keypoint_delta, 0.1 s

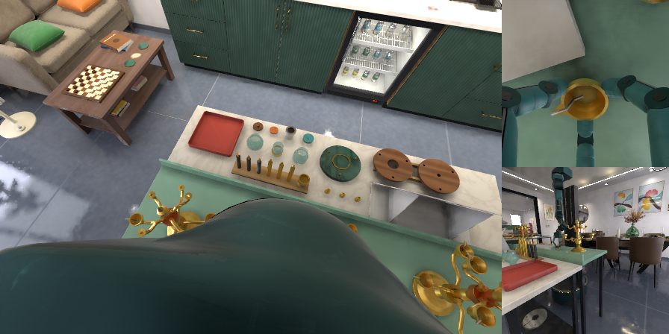R -9 925 113, 0 100 0, -92 0 -40, 40, tips 0 -29 152, 24 14 152, -25 14 152. Base. Camera 1719, 0 89 46, 100 0 0

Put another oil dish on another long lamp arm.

R499491500486500494514500506t500512495i484491493m516491493 B500500500
